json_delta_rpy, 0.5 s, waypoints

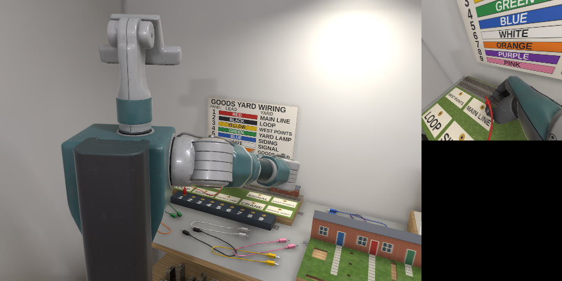R 739 -193 79, 11 70 -71, 99 -15 0, 1, tips 14 36 124, 16 58 125, 7 45 63, -10 43 56, -22 42 51. Camera -616 -199 675, 95 4 -30, 5 -100 2

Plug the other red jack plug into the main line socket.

{"arm": {"position": {"x": 10.3, "y": 23.7, "z": -6.1}, "rotation": {"roll": -4.0, "pitch": 2.9, "yaw": 0.0}, "grip": 0.00, "thumb": {"thumb_x": 2.0, "thumb_y": 9.0, "thumb_z": -3.0}, "index": {"index_x": 2.1, "index_y": -10.0, "index_z": -4.0}, "middle": {"middle_x": -0.1, "middle_y": -0.2, "middle_z": 0.3}, "ring": {"ring_x": -0.3, "ring_y": -0.5, "ring_z": -0.4}, "little": {"little_x": 0.4, "little_y": 0.0, "little_z": 0.0}}}
